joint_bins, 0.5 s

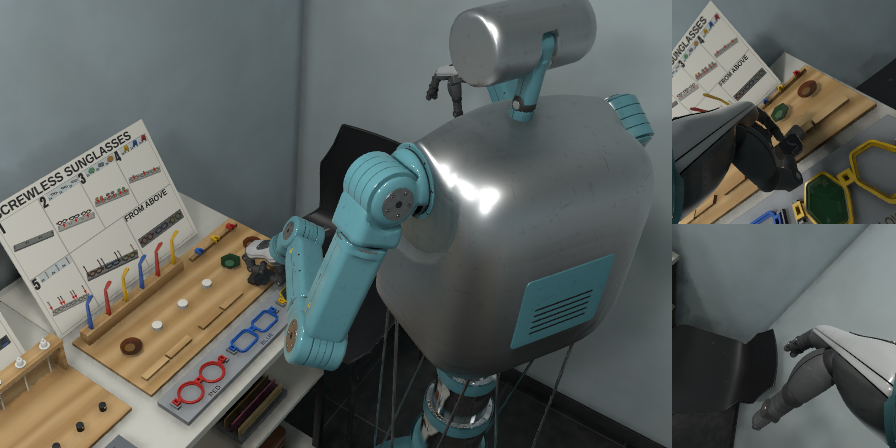R joints 34 10 -12 119 9 -111 16, 485 -201 309, 0 0 -100, 100 0 0, 96, tips 15 -12 123, 21 106 124, 4 106 125. L joints -6 22 -17 109 -13 -70 59, 385 287 37, 3 -2 -100, -85 -52 -1, 17, tips 17 -24 107, 17 -68 108, 6 -44 65. Torso joints 426. Base. Camera -757 772 1264, 66 -38 -65, -45 -89 7

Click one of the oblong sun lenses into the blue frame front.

128 128 128 128 128 128 128 255 128 128 128 128 128 128 128 128 128 41 171 171 163 144 184 150 5 128 128 128 128 128 128 128 128 128 128 128 128 128
